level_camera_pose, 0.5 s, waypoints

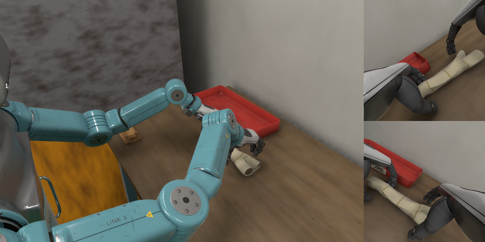R 120 623 788, -11 97 23, 90 0 44, 83, tips 15 -2 125, 21 96 126, 4 95 125. L 65 648 913, 12 97 -23, -94 3 -34, 56, tips 15 -11 124, 21 -82 126, 4 -82 125. Base. Camera 1547, -5 52 85, 100 9 0
R530656447489597523590500544083t500500500i500500500m500500500 L516662478512597477406503466056t500500500i500500500m500500500 B500500500

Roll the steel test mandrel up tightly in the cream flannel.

R530663447489597523590500543084m500501500 L517663478508597476406500467056t500501500
